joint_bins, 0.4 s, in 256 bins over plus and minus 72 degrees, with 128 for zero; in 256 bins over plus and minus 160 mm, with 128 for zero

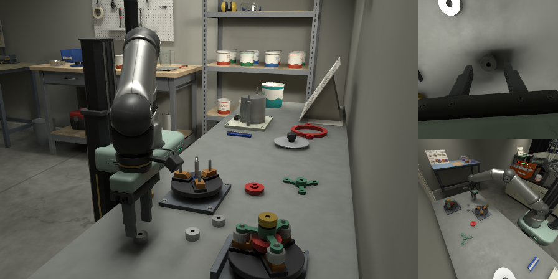R joints 57 50 -9 63 8 68 -66, 357 -581 891, 0 0 -100, 1 -100 0, 51. Torso joints 449. Base. Camera 697 -1136 1271, -31 90 -30, 94 33 0

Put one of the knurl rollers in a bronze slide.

128 130 128 129 128 125 128 119 128 128 128 128
